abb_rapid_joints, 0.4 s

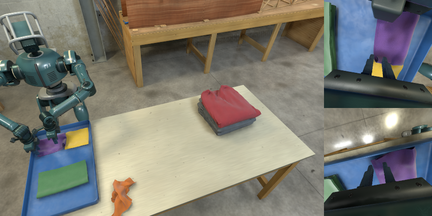R joints 99 17 -127 76 -69 61 140, 521 -109 849, -3 1 -100, -100 0 3, 28. L joints 84 16 -92 77 -92 79 -28, 511 19 896, 0 -10 -99, -100 -1 0, 24. Torso joints 391. Base. Camera 1456 423 1938, -67 23 -70, 33 95 0
T_ROB_R: MoveAbsJ [99.1,17.0,-126.8,76.4,-69.5,60.7,140.4], vmax, fine, tool0;
T_ROB_R: g_MoveTo 27.7;
T_ROB_L: MoveAbsJ [83.7,15.8,-92.3,77.3,-92.5,79.4,-28.2], vmax, fine, tool0;
T_ROB_L: g_MoveTo 23.5;
Set_torso [391.0];
Set_base [0.0,0.0,0.0];

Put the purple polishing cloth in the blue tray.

T_ROB_R: MoveAbsJ [98.4,16.7,-126.9,76.0,-69.7,60.3,140.4], vmax, fine, tool0;
T_ROB_L: MoveAbsJ [82.0,18.8,-91.2,79.9,-92.2,76.5,-28.8], vmax, fine, tool0;
T_ROB_L: g_MoveTo 13.5;
Set_base [0.0,0.2,0.0];
